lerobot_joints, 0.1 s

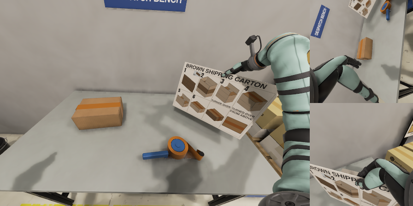R joints 35 75 23 96 105 -120 126, 503 -505 376, 50 50 -71, 47 -84 -27, 0, tips 10 33 104, 17 41 105, 1 44 104. L joints 7 74 53 117 140 -127 16, 351 456 342, 24 25 -94, -71 71 0, 81, tips 13 11 103, 18 -89 104, 4 -89 106. Torso joints 232. Base. Head -18 31. Camera 152 -29 568, 74 -27 -62, -31 -95 4
{"right_j1.pos": 34.6, "right_j2.pos": 75.5, "right_j3.pos": 23.3, "right_j4.pos": 95.6, "right_j5.pos": 105.4, "right_j6.pos": -119.8, "right_j7.pos": 126.0, "right_grip.pos": 0, "right_thumb_x.pos": 10.2, "right_thumb_y.pos": 32.6, "right_thumb_z.pos": 104.1, "right_index_x.pos": 17.3, "right_index_y.pos": 41.1, "right_index_z.pos": 105.0, "right_middle_x.pos": 1.2, "right_middle_y.pos": 43.7, "right_middle_z.pos": 103.6, "left_j1.pos": 6.7, "left_j2.pos": 74.1, "left_j3.pos": 52.9, "left_j4.pos": 116.7, "left_j5.pos": 140.3, "left_j6.pos": -126.6, "left_j7.pos": 16.1, "left_grip.pos": 100, "left_thumb_x.pos": 12.7, "left_thumb_y.pos": 10.6, "left_thumb_z.pos": 103.2, "left_index_x.pos": 17.8, "left_index_y.pos": -89.1, "left_index_z.pos": 104.2, "left_middle_x.pos": 3.6, "left_middle_y.pos": -89.5, "left_middle_z.pos": 105.5, "t1.pos": 231.5, "forward.pos": 0.0, "left.pos": 0.0, "turn_left.pos": 0.0, "pan.pos": -18.1, "tilt.pos": 30.9}

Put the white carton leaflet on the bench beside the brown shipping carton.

{"right_j1.pos": 36.0, "right_j2.pos": 75.4, "right_j3.pos": 21.3, "right_j4.pos": 99.5, "right_j5.pos": 109.5, "right_j6.pos": -120.2, "right_j7.pos": 127.3, "right_grip.pos": 0, "right_thumb_x.pos": 17.5, "right_thumb_y.pos": 64.0, "right_thumb_z.pos": 87.0, "right_index_x.pos": 15.7, "right_index_y.pos": 21.8, "right_index_z.pos": 94.1, "right_middle_x.pos": 4.2, "right_middle_y.pos": 32.8, "right_middle_z.pos": 96.7, "left_j1.pos": 6.7, "left_j2.pos": 74.0, "left_j3.pos": 52.8, "left_j4.pos": 116.8, "left_j5.pos": 140.2, "left_j6.pos": -126.6, "left_j7.pos": 16.1, "left_grip.pos": 100, "left_thumb_x.pos": 12.8, "left_thumb_y.pos": 11.4, "left_thumb_z.pos": 103.3, "left_index_x.pos": 17.8, "left_index_y.pos": -89.1, "left_index_z.pos": 103.8, "left_middle_x.pos": 3.6, "left_middle_y.pos": -89.5, "left_middle_z.pos": 105.5, "t1.pos": 231.8, "forward.pos": 0.0, "left.pos": 0.0, "turn_left.pos": 0.0, "pan.pos": -18.0, "tilt.pos": 30.9}
